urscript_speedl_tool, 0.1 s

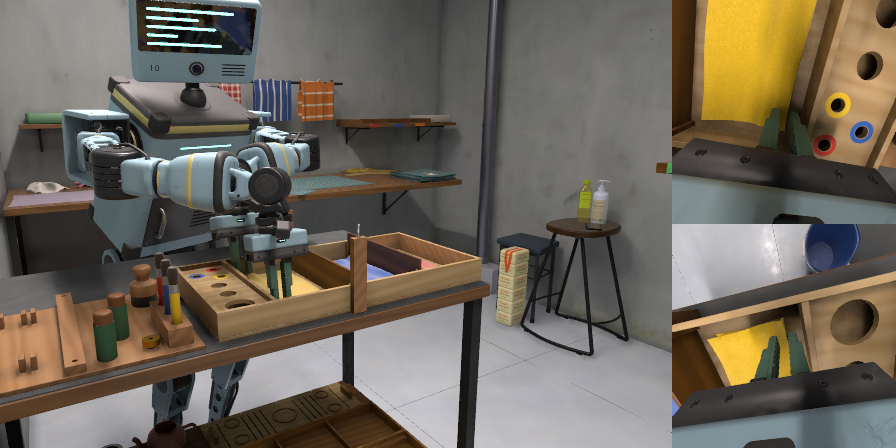R -107 335 904, 7 99 -12, -86 0 -51, 14. L -209 335 1074, 12 97 -21, -86 0 -51, 14. Base. Camera 377, 0 21 98, 100 1 0

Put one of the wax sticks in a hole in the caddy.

speedl(in_tool([0.012, -0.002, -0.098, 0.00, 0.00, 0.00]), a=5) # right
rq_move(213) # right
speedl(in_tool([0.025, 0.001, -0.100, 0.00, 0.00, 0.00]), a=5) # left
rq_move(213) # left
set_base([0.000, 0.000, 0.00])
